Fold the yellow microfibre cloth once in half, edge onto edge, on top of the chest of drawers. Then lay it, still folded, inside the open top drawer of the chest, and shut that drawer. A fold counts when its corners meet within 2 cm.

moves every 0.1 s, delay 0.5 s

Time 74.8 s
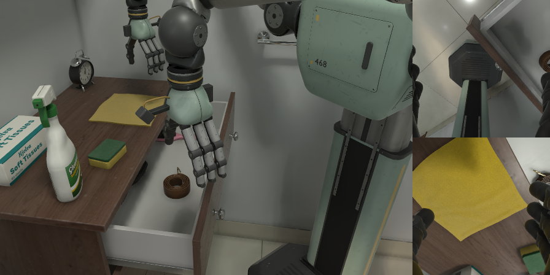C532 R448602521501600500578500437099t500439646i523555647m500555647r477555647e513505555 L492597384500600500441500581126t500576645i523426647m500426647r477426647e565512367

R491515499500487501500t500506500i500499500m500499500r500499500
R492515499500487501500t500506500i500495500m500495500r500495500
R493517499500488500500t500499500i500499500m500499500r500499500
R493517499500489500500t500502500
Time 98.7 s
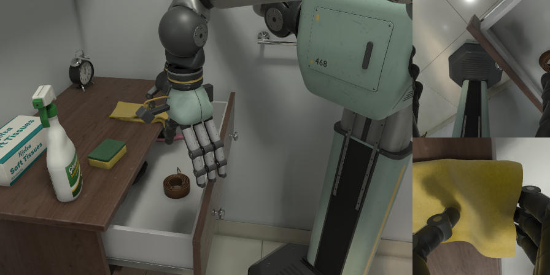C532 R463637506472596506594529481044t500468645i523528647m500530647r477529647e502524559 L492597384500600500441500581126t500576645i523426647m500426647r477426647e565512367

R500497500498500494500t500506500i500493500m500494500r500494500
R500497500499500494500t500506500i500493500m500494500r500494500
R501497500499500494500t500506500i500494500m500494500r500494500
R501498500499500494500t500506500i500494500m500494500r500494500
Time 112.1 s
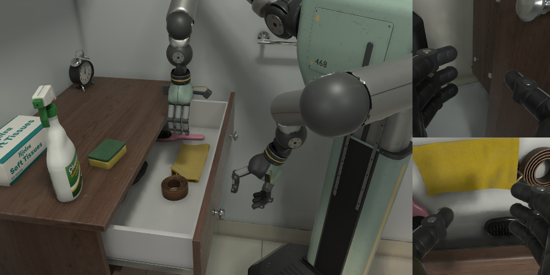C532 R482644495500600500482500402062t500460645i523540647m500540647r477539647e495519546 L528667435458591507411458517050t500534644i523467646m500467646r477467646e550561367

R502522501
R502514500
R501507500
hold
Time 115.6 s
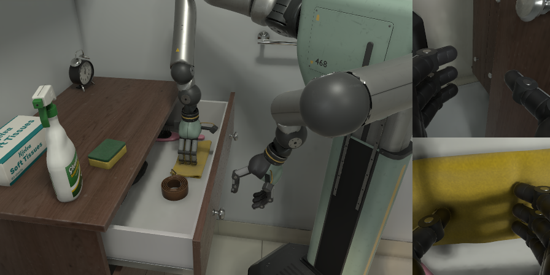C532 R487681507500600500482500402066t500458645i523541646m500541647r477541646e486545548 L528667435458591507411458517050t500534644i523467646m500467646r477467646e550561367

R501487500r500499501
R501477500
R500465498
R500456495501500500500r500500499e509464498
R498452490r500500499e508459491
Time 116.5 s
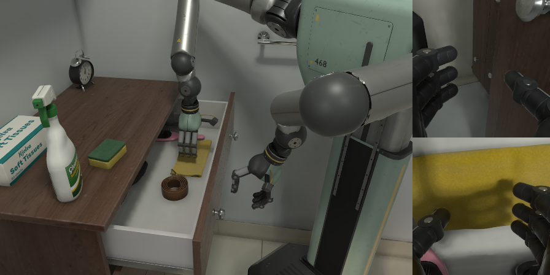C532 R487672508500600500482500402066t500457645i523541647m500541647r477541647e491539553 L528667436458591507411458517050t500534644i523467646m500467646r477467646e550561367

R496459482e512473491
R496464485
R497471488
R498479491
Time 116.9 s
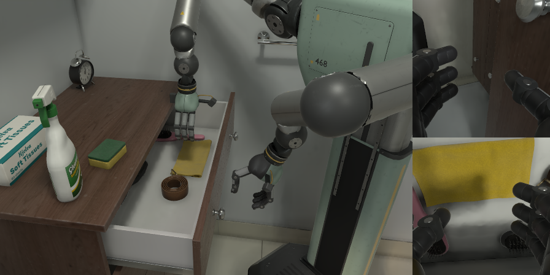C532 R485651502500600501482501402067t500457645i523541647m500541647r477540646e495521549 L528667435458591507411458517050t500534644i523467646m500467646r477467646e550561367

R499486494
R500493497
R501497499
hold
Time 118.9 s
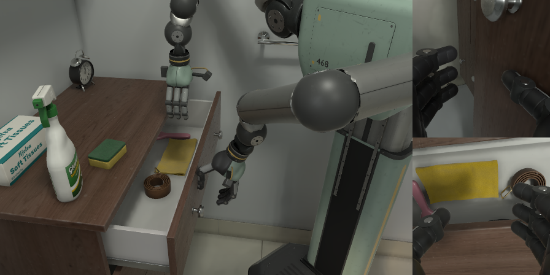C532 R481626491500600501482501402067t500457645i523541647m500541647r477540646e503505544 L501667440457590508412456517047t500532645i523467646m500467646r477467646e548562373

L466499508t500506500e495510523
L474498506t500505501e497512518
L482498505e498508514
L490499503t500505501
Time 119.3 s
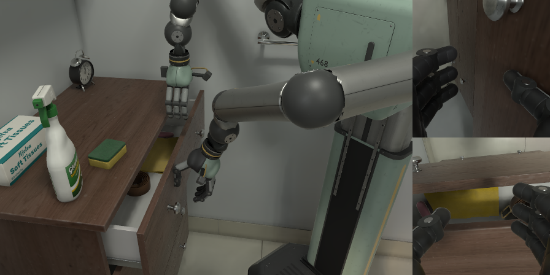C532 R481626491500600501482501402067t500457645i523541647m500541647r477540646e503505544 L485667443457590508411456516049t500533645i523467646m500467646r477467646e545564379

L496499502
hold
hold
L498499502t500506500
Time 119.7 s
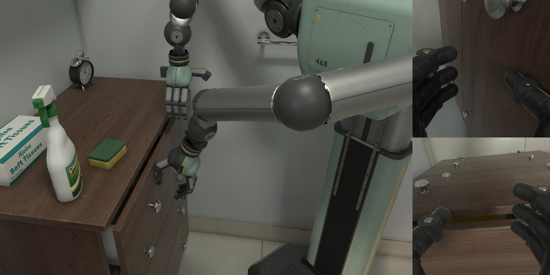C532 R481627492500600501482501402067t500457645i523541647m500541647r477540646e503505544 L472667445457590508411457516050t500534645i523467646m500467646r477467646e544570386

L495499503
L493499504499501498500
L492499504
L492499504
L492500504t500506500
R501499500 L493500504
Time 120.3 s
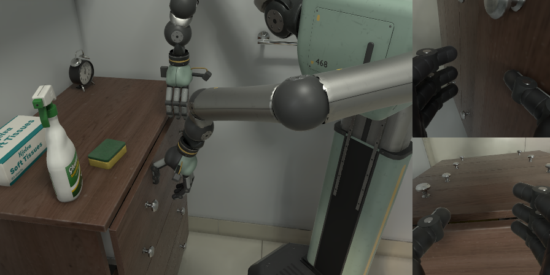C532 R481626491500600501482501402067t500457645i523541647m500541647r477540646e503505544 L471667446457590508411457516049t500534645i523467646m500467646r477467646e544570387

L493499504
L493499504
L492499504e499506513
L492499504e500508512
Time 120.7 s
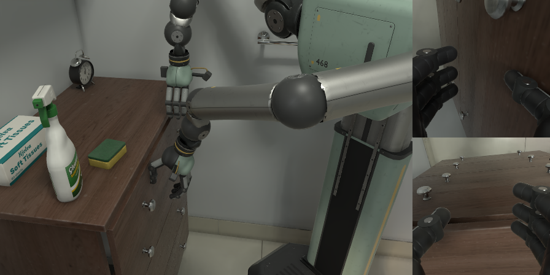C532 R481626491500600501482501402067t500457645i523541647m500541647r477540646e503506544 L469667446458590508411457516050t500534645i523467646m500467646r477467646e543570390

L493499503e499506512
L494499503e499504512
L493499504e500507513
L492499504e501510513
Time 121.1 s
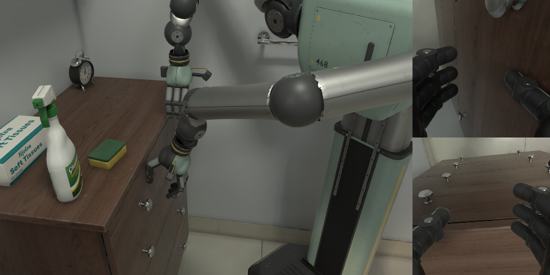C532 R481626491500600501482501402067t500457645i523541647m500541647r477540646e504505544 L466667447458590508411457516050t500535645i523467646m500467646r477467646e543571392

L501500500500500500500t500507500e500498500
hold
L501500499
Lt500506501
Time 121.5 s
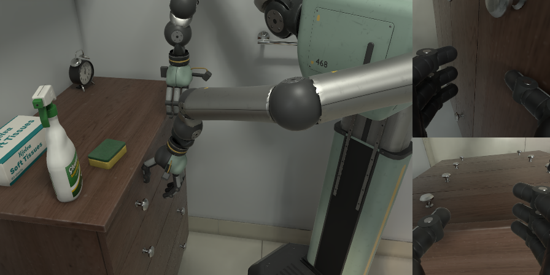C532 R481626491500600501482501402067t500457645i523541647m500541647r477540646e504506544 L464667447458590508411457516050t500535645i523467646m500467646r477467646e543574393

R503498499 L500498500
hold
L502497499
L511494498t500506501
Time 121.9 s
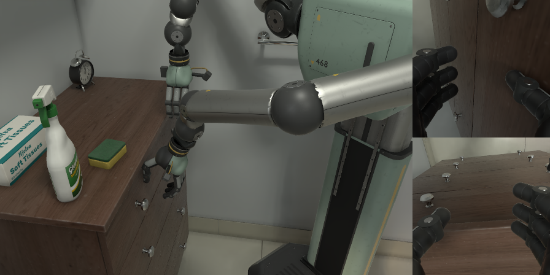C532 R481627492500600501482501402067t500457645i523541647m500541647r477540646e503505544 L464668447456590508412456516050t500535644i523467646m500467646r477467646e544575392

L521491496
L532488493499500499500t500499500
L539486491t500496499
L538486493t500495499
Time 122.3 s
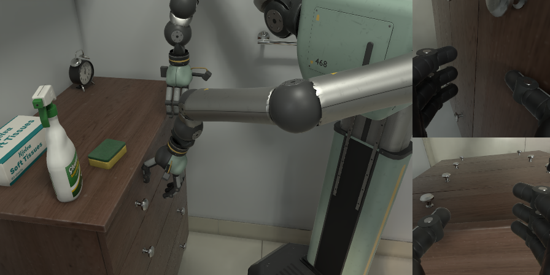C532 R481626491500600501482501402067t500457645i523541647m500541647r477540646e503505544 L464668447457590508411457516050t500535645i523467646m500467646r477467646e544574392

L532489494
L523492496
L516494497
L508497499
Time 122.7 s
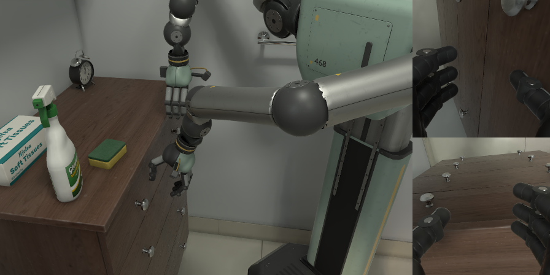C532 R481627492500600501482501402067t500457645i523541647m500541647r477540646e504505544 L472665446458591507411458516055t500540646i523467646m500467646r477467646e545572385

hold
L502499500
hold
hold
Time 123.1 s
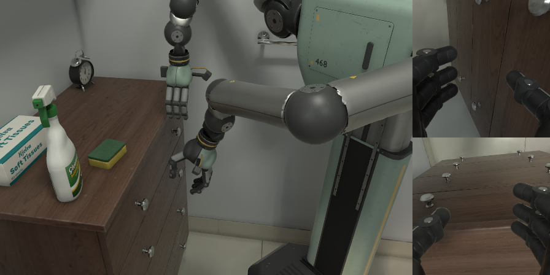C532 R481626491500600501482501402067t500457645i523541647m500541647r477540646e504505544 L485660443458591507411458516051t500536645i523467646m500467646r477467646e547570375

hold
hold
hold
hold
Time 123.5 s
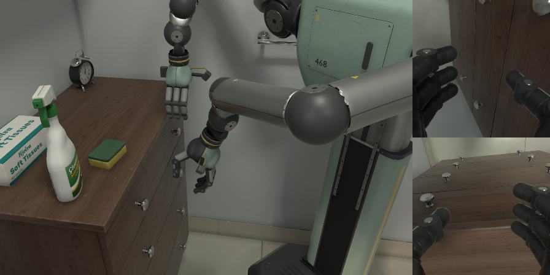C532 R481626492500600501482501402067t500457645i523541647m500541647r477540646e504505544 L487659443459591507411458516051t500535645i523467646m500467646r477467646e548569375

hold
hold
hold
hold
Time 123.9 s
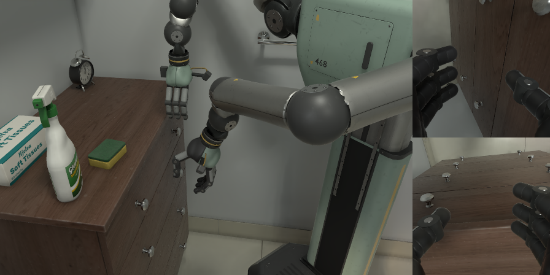C532 R481626492500600501482501402067t500457645i523541647m500541647r477540646e504505544 L487659443459591507411458516051t500535645i523467646m500467646r477467646e548569374

hold
hold
hold
hold
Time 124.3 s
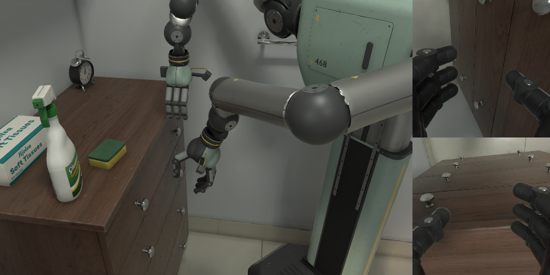C532 R481626492500600501482501402067t500457645i523541647m500541647r477540646e504505544 L487659443459591507411458516051t500535645i523467646m500467646r477467646e548569374

done
